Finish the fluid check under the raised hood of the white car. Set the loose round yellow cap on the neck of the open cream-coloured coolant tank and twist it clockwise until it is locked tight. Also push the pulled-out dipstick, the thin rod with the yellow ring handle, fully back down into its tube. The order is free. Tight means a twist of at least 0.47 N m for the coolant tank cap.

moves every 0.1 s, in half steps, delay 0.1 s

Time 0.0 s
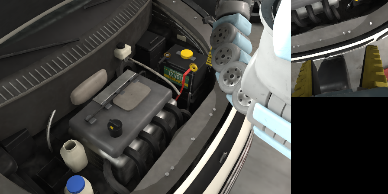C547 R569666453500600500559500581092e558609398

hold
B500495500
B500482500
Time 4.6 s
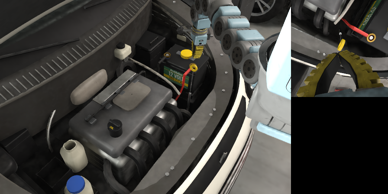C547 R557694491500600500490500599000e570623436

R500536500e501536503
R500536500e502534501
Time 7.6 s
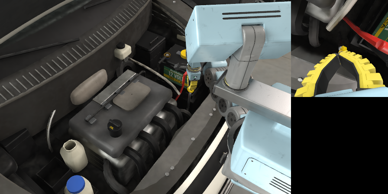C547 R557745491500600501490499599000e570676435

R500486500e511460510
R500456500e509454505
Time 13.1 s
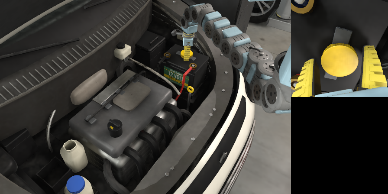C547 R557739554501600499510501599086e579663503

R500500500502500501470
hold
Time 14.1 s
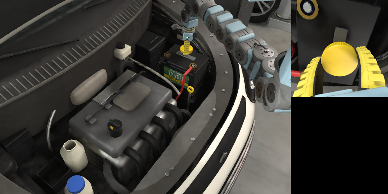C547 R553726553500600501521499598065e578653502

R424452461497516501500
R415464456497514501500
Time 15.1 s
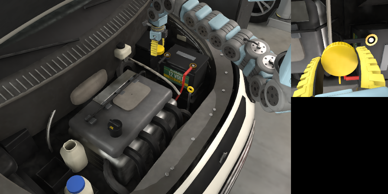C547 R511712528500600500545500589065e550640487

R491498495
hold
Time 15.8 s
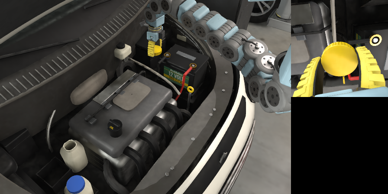C547 R509711526500600500546500589065e548640485

B500530500
B500538500
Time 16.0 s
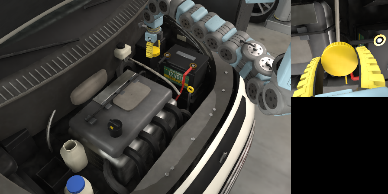C547 R507711524500600500546500589065e546640483

B500545501
B500551501
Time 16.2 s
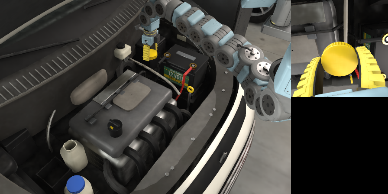C547 R501712515500600500546500589065e538640472

B501556500
B501561500
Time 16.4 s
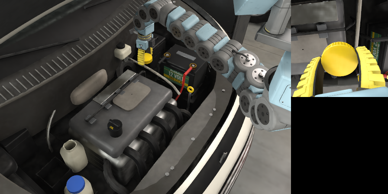C547 R495712508500600500546500589065e535640467

B500565500
B500567501
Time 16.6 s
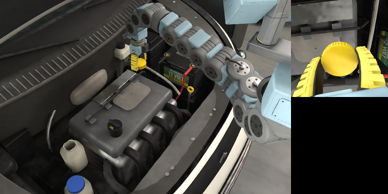C547 R487711497500600500546500589065e527640456

B501568501
B501569500
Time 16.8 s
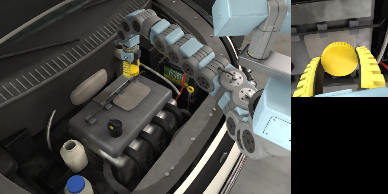C547 R476712481500600500545500589065e513640438

B501568500
B501566500
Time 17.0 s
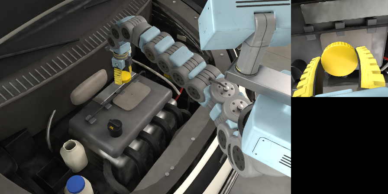C547 R469711472500600500546500589065e509640432

B500563501
B500559501
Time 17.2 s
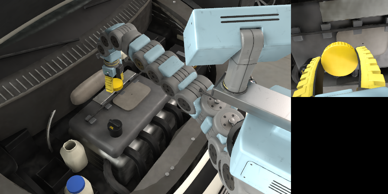C547 R458711457500600500546500589065e496640414

B501555500
B501549500
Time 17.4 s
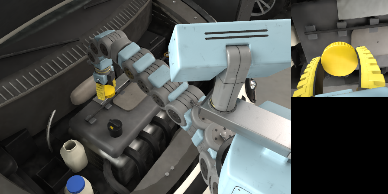C547 R451712446500600500545500589065e488640404

B501542500
B501534500
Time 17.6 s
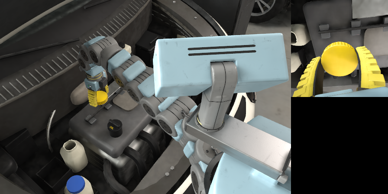C547 R446711440500600500545500589065e485640400

B500526500
B500518500
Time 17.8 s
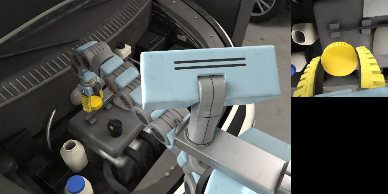C547 R440712433500600500545500589065e479640391

B500509500
hold
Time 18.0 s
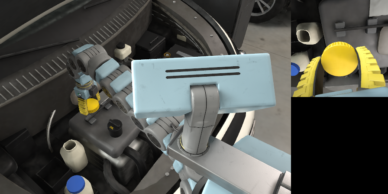C547 R438712430500600500545500589065e478640389

hold
hold
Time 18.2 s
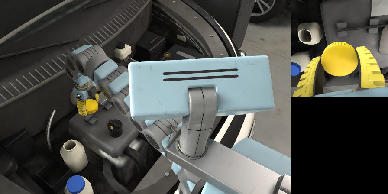C547 R438712430500600500545500589065e478640390

hold
hold
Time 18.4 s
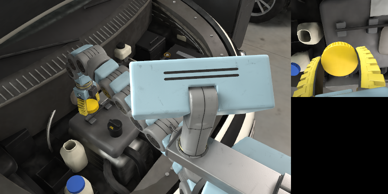C547 R438712430500600500545500589065e478640390

hold
R487508486500490500500e497530496
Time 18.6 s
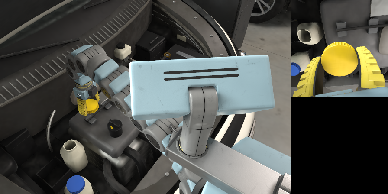C547 R438712430500600500545500589065e478640390

R472518472500480500500e492556489
R460530455499472502500
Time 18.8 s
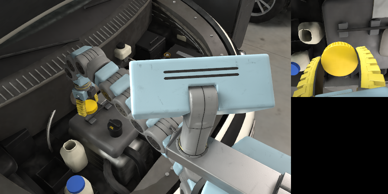C547 R436713428501600500541500591065e478642389

R451534448499464502500
R441536445500458500500
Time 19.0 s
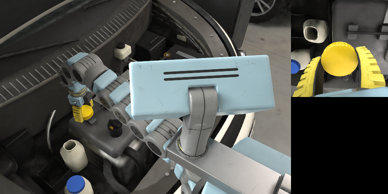C547 R430717421500600500526500597065e474649385

R434536446500458500500
R438534450500460500500
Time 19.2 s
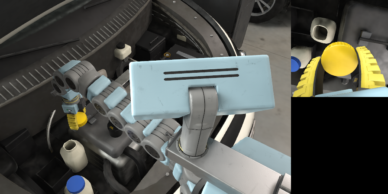C547 R423721415500600500510500600065e468651382

R445532454500462500500
R459528461502470501500
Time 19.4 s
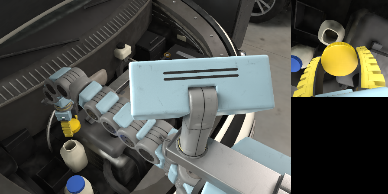C547 R417725410501600500495500600065e463653378

R473520470502478501500
R489510486500488500500
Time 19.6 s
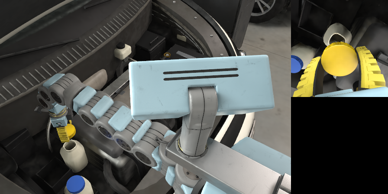C547 R414727406501600500486500599065e461655376

R496504495499496502500
hold
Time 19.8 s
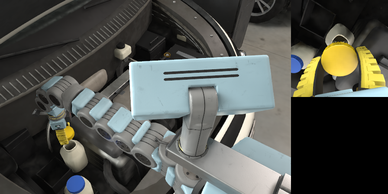C547 R413728406500600500484500599065e461655376

hold
R497520496511500492500
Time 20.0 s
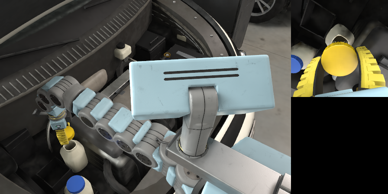C547 R413728406500600500484500599065e461655376

R496544495520500483500
R493554492525500482500
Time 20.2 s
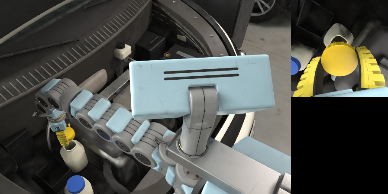C547 R413733405506600506484495599065e457656372

R493554496524500483500
R496548500516500490500e473548473
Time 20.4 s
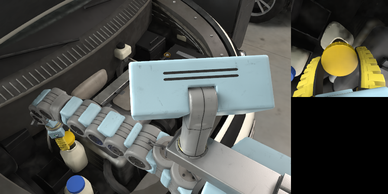C547 R412739405512598515484487598065e451658368

R496540500e495550488
R502536501e500528496
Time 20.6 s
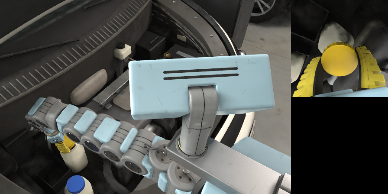C547 R411742405513598517484485597065e451661367

R501524503
R505514507
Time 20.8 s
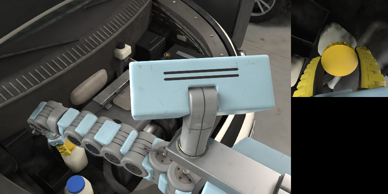C547 R412747405513597518483484597065e451665366

R508508511496500503500
R505510507488500510500
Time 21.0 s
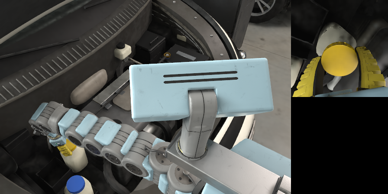C547 R412748406512598517484485597065e451666367

R503512504481500515500
R502514501478500516500e531518536
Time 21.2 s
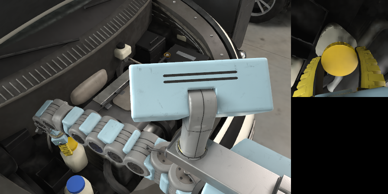C547 R413749406507599510484491598065e455668371

R496512498478500516500e526522532
R496514494486500511500e519520516
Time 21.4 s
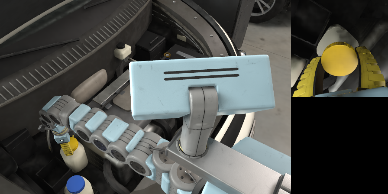C547 R412750406502600502485498599065e457670374

R502514492495504504500
R501506494499520502500
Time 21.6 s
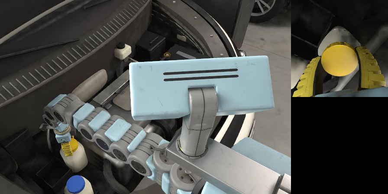C547 R413751406500600500486500599065e459671375

R501506494500538500500
R500506496500554500500
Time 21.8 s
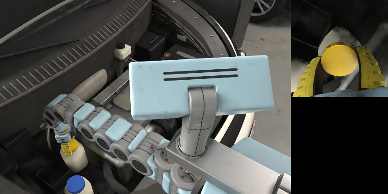C547 R413751406500600500499500600065e459671375

R499508497499566502500
R501508498500570500500
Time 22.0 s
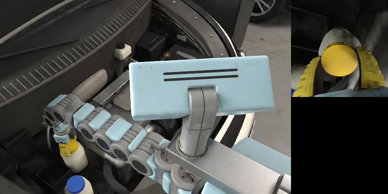C547 R412751405500600500524500597065e459671375

R501508498500570500500e501512498
R501508498500560500500
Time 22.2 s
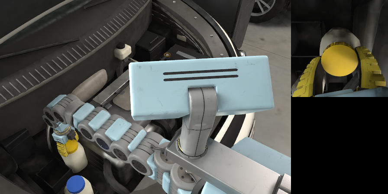C547 R412751405500600500548500588065e459671375

R501506498500546500500
R501506498500526500500
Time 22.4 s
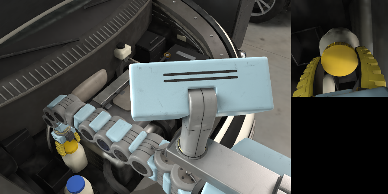C547 R412751405500600500563500578065e459672375

hold
hold
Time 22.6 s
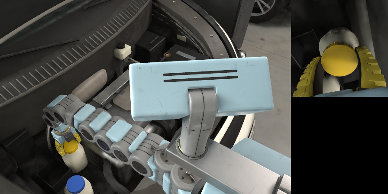C547 R412751405500600500565500576065e459672375

R499486497
R500462496
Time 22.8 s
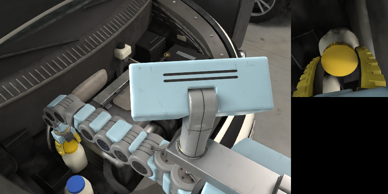C547 R412750405500600500566500576065e459671375

R499430497
R497408496
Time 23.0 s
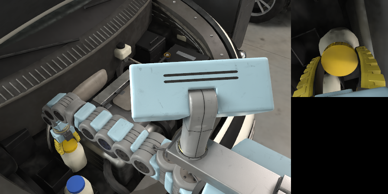C547 R413743405500600501566499575065e460667375

R489406487498498499500
R478422477498494499500
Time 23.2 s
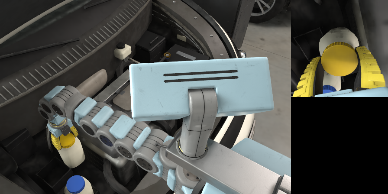C547 R412733404500600501565499576065e461661374

R451458455497488501500
R436492440498484499500
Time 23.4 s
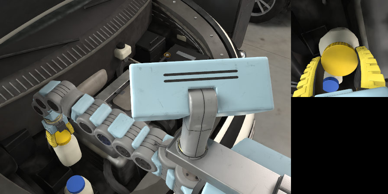C547 R409728401499600500563500577065e460659373

R432506436500484500500
R441506445502486501500
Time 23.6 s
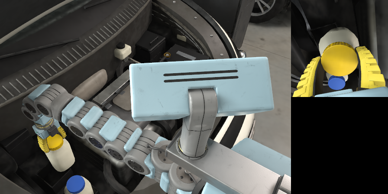C547 R402728394500600499558501581065e454658369

R458504458500490500500
R472502472500496500500
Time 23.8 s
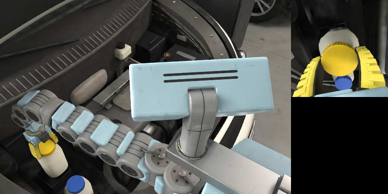C547 R395729387500600500554500584065e446657363

R485500486
hold
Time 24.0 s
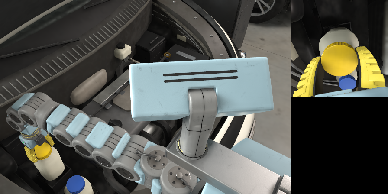C547 R393729385500600500553500585065e445657361

hold
hold
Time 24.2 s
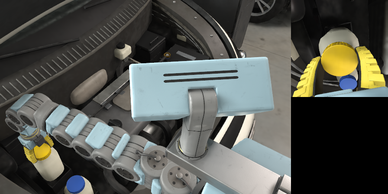C547 R393729385500600500553500585065e445657361

R500502500
R500510500
